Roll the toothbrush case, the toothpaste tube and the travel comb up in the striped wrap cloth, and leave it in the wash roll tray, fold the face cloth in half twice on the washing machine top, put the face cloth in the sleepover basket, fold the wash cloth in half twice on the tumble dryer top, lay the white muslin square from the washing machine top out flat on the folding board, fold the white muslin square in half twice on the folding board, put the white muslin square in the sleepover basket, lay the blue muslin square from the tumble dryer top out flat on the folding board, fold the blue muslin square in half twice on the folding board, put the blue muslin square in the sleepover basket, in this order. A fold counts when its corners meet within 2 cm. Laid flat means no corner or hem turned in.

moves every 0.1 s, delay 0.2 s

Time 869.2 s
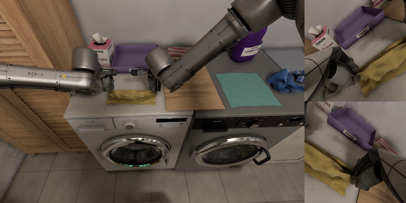C549 R502621372500600490500510600000t518548632i525560635m506559634r489557631e567510327 L450621372500599490500490401000t518454633i525440636m506442634r489446632e375545307 E500549

Rt501512495 Lt501484493
Rt501512495 Lt501484494
Rt501512495 Lt501484494
R501500499t501512495 L501499500t501484494
R501500500t501512495 Lt501484493
Rt501512495 Lt501485493
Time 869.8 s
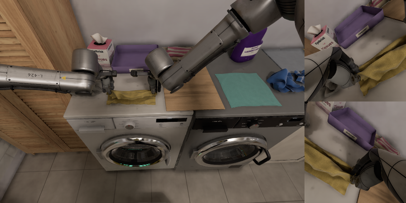C549 R502621372500600490500510600000t518548632i525560635m506559634r489557631e567511327 L450621372500599490500490401000t518454633i525440636m506442634r489446632e375546307 E500549

Rt501512495 Lt501485493
Rt501512495 Lt501484493
Rt501512495 Lt501484494
R500499497t501512495 L500498497t501484494
R498499494t501512495 L498498495t501484494
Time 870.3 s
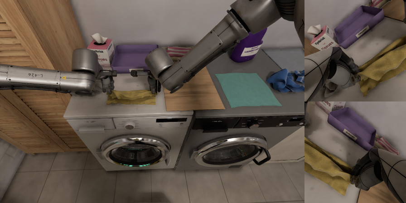C549 R502621372500600490500510600000t518548632i525560635m506559634r489557631e567511327 L450621372500599490500490401000t518454633i525440636m506442634r489446632e375546307 E500549

R497499493t501512495 L497498493t501484493
R498499493t501512495 L497497492t501485493e496496497
R498499493t501512495 L498497491t501485493e496497497
R498499493t501512495 L499498492t501484493e497497498
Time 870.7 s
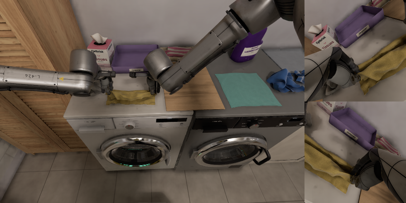C549 R500621370500600490500510600000t518548632i525560635m506559634r489557631e567511327 L449621370500599490500490401000t518454633i525440636m506442634r489446632e374545306 E500549

R498500493t501512495 L498498492t501484494
R498501493t501512495 L498498492t501484494
R498501493t501512495 L498499492t501484494
R498501493t501512495 L498500493t501484493
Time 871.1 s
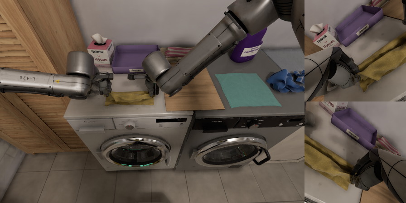C549 R499622367500600490500510600000t518548632i525560635m506559634r489557631e566511328 L448621367500599490500490401000t518454633i525440636m506442634r489446632e372544304 E500549

R498501493t501512495 L498501492t501485493
R498502493t501512495e493501500 L498501492t501485493
R498503495t501512495e493503501 L498502493t501484493
R499504496t501512495 L499503494t501484494
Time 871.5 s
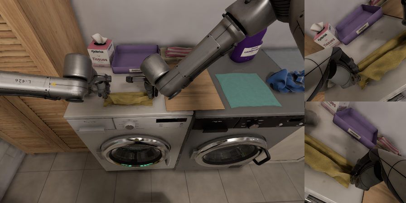C549 R498623365500600490500510600000t518548632i525560635m506559634r489557631e565512328 L446621364500599490500490401000t518454633i525440636m506442634r489446632e370544303 E500549

R500504497t501512495 L500504496t501484494
R501506498t501512495 L500506497t501484494
R501504499t501512495 L500504498t501484493
Rt501512495 Lt501485493
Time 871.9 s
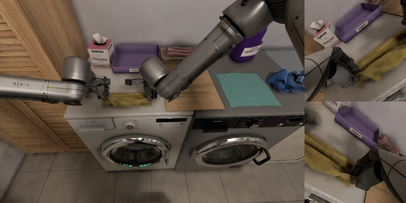C549 R497624364500600490500510600000t518548632i525560635m506559634r489557631e564512328 L446623363500599490500490401000t518454633i525440636m506442634r489446632e369545302 E500549

Rt501512495 L501499499501500500500t501485493
Rt501512495 Lt501484493
Rt501512495 Lt501484494
Rt501512495 Lt501484494
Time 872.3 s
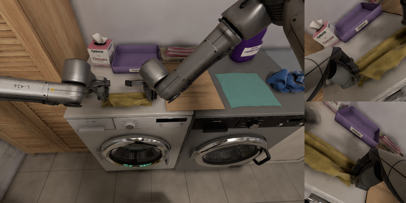C549 R497625364500599490500510599000t518548632i525560635m506559634r489557631e564514329 L445624362500600490500490400000t518454633i525440636m506442634r489446632e369546301 E500549

Rt501512495 L501497500498500500500t501484494
R501498499t501512495 L501494502494500500500t501484493
R501497499t501512495 L501492503492500500500t501485493
R501497499500500499500t501512495 L501491503492500500500t501485493
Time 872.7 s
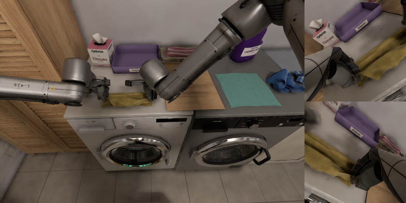C549 R497625364500600490500510600000t518548632i525560635m506559634r489557631e564514329 L445623363500599488500488401000t518454633i525440636m506442634r489446632e369546301 E500549

R501497499t501512495 L501491502492500500500t501484493
R501497499499500500500t501512495 L501492502492500500500t501484494
R501497500t501512495 L501494502492500500500t501484494
R501497500t501512495 L501495502491500500500t501484494
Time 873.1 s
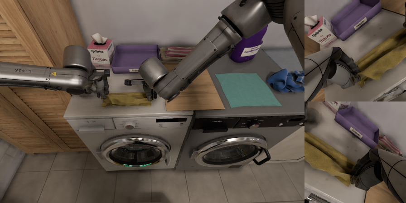C549 R497624364501599490500510599000t518548632i525560635m506559634r489557631e563513328 L445620364501597476500476403000t518454633i525440635m506442634r489446632e371541304 E500549

Rt501512495 L501496501491500500500t501484493e510491509
R500498499499499500500t501512495 L501496502491500500500t501484493
R500497499t501512495 L500497502491500501500t501484493
R500497500498500500500t501512495 L500497501491500501500t501484493
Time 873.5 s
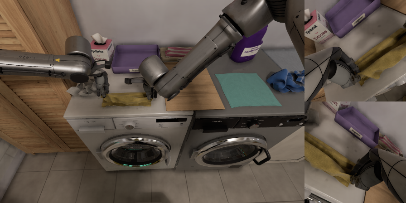C549 R497624364501599489500511599000t518548632i525560635m506559634r489557631e563512328 L446619364501593464500464407000t518454633i525440636m506442634r489446632e375538306 E500549

R501497500t501512495 L501497501491500500500t501484493
R501497500499500500500t501512495 L501496501491500500500t501484493
R501497499t501512495 L501497501494500500500t501484493
Rt501512495 Lt501484493
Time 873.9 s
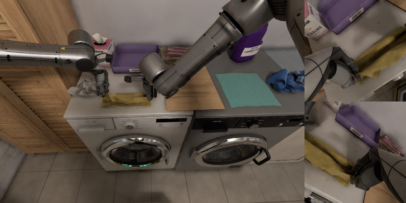C549 R497623364501599486499514599000t518548632i525560635m506559634r489557631e563511328 L445618365501587451500451413000t518454633i525440636m506442634r489446632e378536310 E500549

Rt501512495 L501498499t501484493
Rt501512495 Lt501484493
Rt501512495 Lt501484493
Rt501512495 Lt501484493
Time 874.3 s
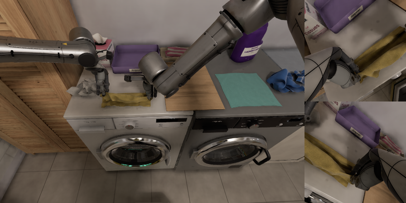C549 R497622364501599486499514599000t518548632i525560635m506559634r489557631e563510328 L445617365501585448500448415000t518454633i525440635m506442634r489446632e380536311 E500549

R501500499499500500500t501512495 L501500497t501484493
R500500497t501512495 L500501494499501501500t501484494
R500500496t501512495 L500501493t501484494
R500501496499501501500t501512495 L501500493500500500500t501484493
R501501497t501512495 L501500492t501484493
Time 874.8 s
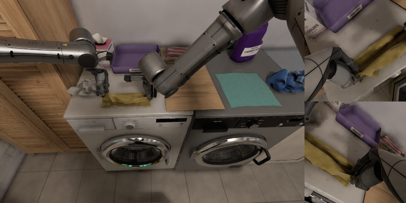C549 R497623364501599485499515599000t518548632i525560635m506559634r489557631e563510328 L445618363500585447500447415000t518454633i525440636m506442634r489446632e380536311 E500549

R501501497499500500500t501512495 L501501492500500500500t501484493
R501501496499500500500t501512495 L500501493t501484493
R500501496498500500500t501512495 L500501493t501484493
Rt501512495 L501501493t501484493
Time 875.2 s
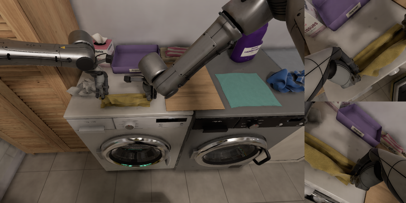C549 R496624363500599484500516599000t518548632i525560635m506559634r489557631e563511328 L445618361500585447500447415000t518454633i525440636m506442634r489446632e378536310 E500549

R501500497499500500500t501512495 L501501493t501484493
R501501497499500500500t501512495 L500502493t501484493
R501501497498500500500t501512495 L500502494t501484493
R500501497t501512495 L501503495t501484493
